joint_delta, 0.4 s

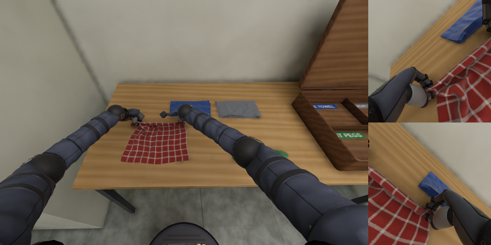R joints 54 -3 -66 40 21 -49 48, 683 16 16, 0 0 -100, 100 8 0, 0, tips 16 42 122, 24 54 125, 6 54 124, -10 43 56, -22 42 51. L joints 47 31 -56 59 44 -42 19, 678 265 15, 0 -1 -100, -99 13 0, 0, tips 16 -42 122, 23 -55 124, 6 -54 124, -10 -43 56, -22 -41 51. Torso joints 774. Base. Head 0 50. Camera 126 0 681, 64 0 -77, 0 -100 0

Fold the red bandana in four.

R521491459461539524505520t499486502i500510501m501511501r500498508l501498506 L508489499477507504487520t499513503i501490501m501490502r500501506l501502507 B500500500 E500501
